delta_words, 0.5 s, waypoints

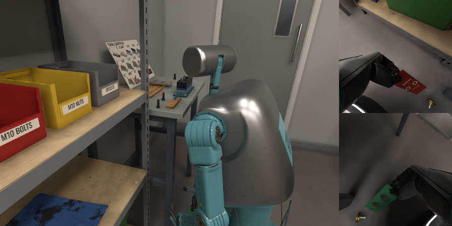R 174 1034 992, -28 93 -23, 37 33 87, 0, tips 15 42 123, 24 47 125, 5 49 124. L 47 1035 734, 8 88 47, 45 -45 77, 0, tips 14 -40 123, 22 -52 125, 5 -52 125. Base. Camera 1210, 1 37 93, 100 -3 0

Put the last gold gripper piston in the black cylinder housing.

R left 17 down 33 away 8 tipnear 4 cw 2 tipright 1t505526487i494485492m499485490 L right 1 down 28 away 21 tipnear 2 ccw 1 tipright 4t503469484i496521489m501514491 B500500500
